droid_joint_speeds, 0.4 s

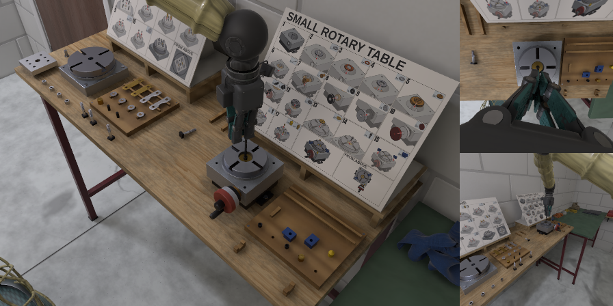R joints 121 -14 -60 99 -118 66 -48, 700 -535 1040, 0 0 -100, -38 -92 0, 4. Torso joints 655. Base. Camera 181 -946 1650, 53 45 -71, 65 -76 0

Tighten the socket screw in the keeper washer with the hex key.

[-0.04, -0.01, -0.04, -0.01, 0.04, 0.05, 0.30, 1.00, 0.000, 0.000, 0.000, 0.000]
